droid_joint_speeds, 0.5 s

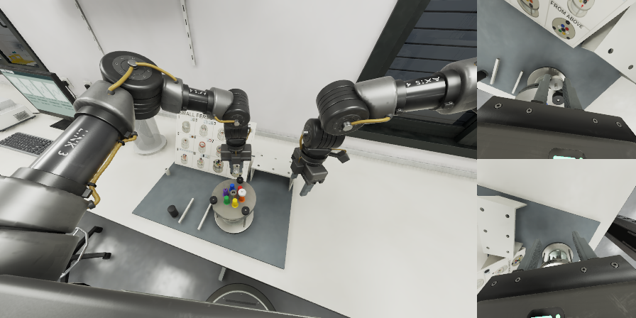R joints 115 22 -115 118 -66 13 76, 461 -161 240, 0 0 -100, -96 -29 0, 60. L joints 104 3 -118 84 -65 16 -3, 556 61 179, 1 0 -100, 11 -99 0, 25. Torso joints 884. Base. Camera 130 8 681, 69 7 -72, 10 -99 0

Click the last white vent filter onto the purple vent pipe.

[0.00, 0.00, 0.00, 0.00, 0.00, -0.01, 0.00, 0.45, 0.21, 0.24, 0.22, 0.72, -0.11, -0.06, 0.44, 1.00, 0.002, 0.000, 0.000, 0.000]
